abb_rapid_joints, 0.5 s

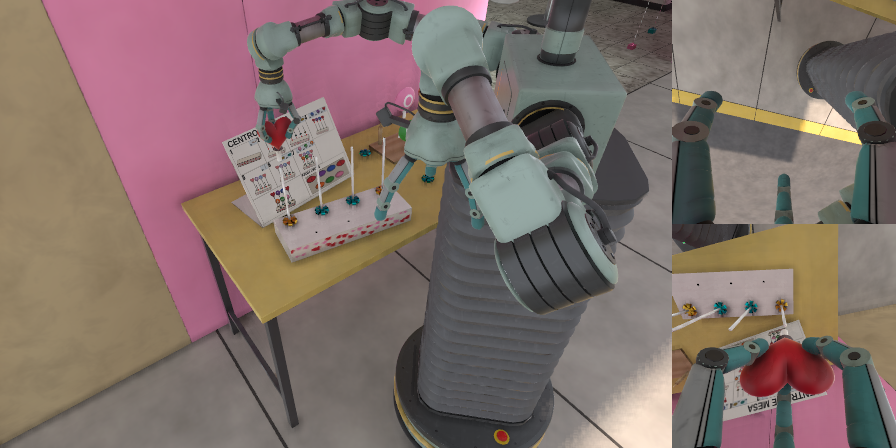R joints 103 12 -108 55 138 -100 68, 641 -109 376, 4 0 -100, 100 5 4, 48, tips 0 -29 147, 27 16 147, -30 17 147. L joints 143 74 -95 133 -105 147 -82, 242 341 544, 0 0 -100, 0 -100 0, 142, tips 0 82 147, 71 -41 147, -71 -41 147. Torso joints 493. Base. Camera 267 906 988, 16 -73 -66, -98 -18 -4
T_ROB_R: MoveAbsJ [102.8,12.4,-108.1,55.3,138.2,-100.0,67.9], vmax, fine, tool0;
T_ROB_R: g_MoveTo 47.5;
T_ROB_R: Set_thumb [0.0,-28.8,146.8];
T_ROB_R: Set_index [27.4,16.2,146.6];
T_ROB_R: Set_middle [-29.9,17.5,147.1];
T_ROB_L: MoveAbsJ [142.8,74.3,-94.8,132.9,-105.1,146.6,-82.0], vmax, fine, tool0;
T_ROB_L: g_MoveTo 142.1;
T_ROB_L: Set_thumb [0.0,82.0,146.6];
T_ROB_L: Set_index [71.1,-41.0,146.5];
T_ROB_L: Set_middle [-71.1,-41.0,146.5];
Set_torso [493.4];
Set_base [0.0,0.0,0.0];

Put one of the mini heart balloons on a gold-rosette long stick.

T_ROB_R: MoveAbsJ [100.2,11.6,-108.1,55.3,135.9,-97.7,67.6], vmax, fine, tool0;
T_ROB_R: g_MoveTo 32.4;
T_ROB_R: Set_thumb [0.0,-26.6,146.3];
T_ROB_R: Set_index [24.3,15.3,145.7];
T_ROB_R: Set_middle [-24.2,13.6,145.4];
T_ROB_L: MoveAbsJ [142.8,74.2,-94.7,133.0,-105.0,146.5,-81.8], vmax, fine, tool0;
Set_base [-0.1,0.1,0.0];
